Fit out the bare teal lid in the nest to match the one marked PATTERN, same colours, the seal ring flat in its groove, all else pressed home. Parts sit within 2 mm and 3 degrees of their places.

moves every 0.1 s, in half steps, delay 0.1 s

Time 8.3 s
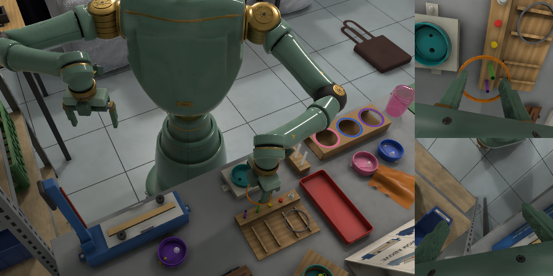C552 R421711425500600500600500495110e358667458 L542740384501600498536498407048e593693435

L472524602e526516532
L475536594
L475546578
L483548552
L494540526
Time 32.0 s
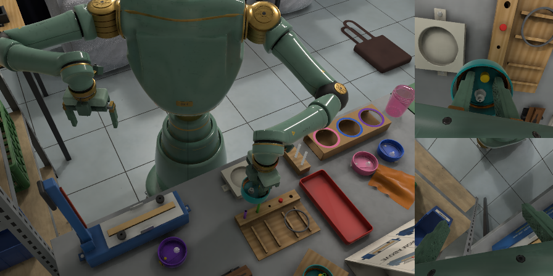C552 R421711425500600500600500495110e358667458 L542738389501600500536499407029e594692437

L489500558
L489504558502500498500
L487510556502500498500
L489518552502500498500
L491526546502500498500
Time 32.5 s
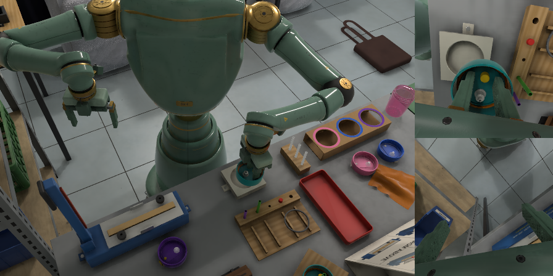C552 R421711425500600500600500495110e358667458 L539740404503600501536499407029e599691441

L493536536502500498500
L498546524502500498500e498532514
L498548514
L498544504500500498500
L498536502
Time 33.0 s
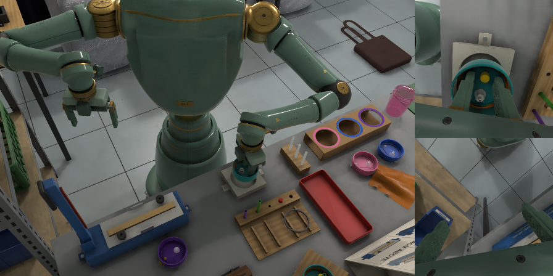C552 R421711425500600500600500495110e358667458 L537749412505600502536500407028e599697444

L498522502500500498500
L500510502
L500502500
hold
hold
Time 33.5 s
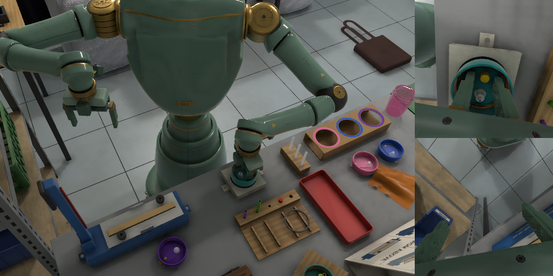C552 R421711425500600500600500495110e358667458 L537756413507600502536500407028e598701445

hold
L500502502
L500506502
L500508502
L500510502
L500510502
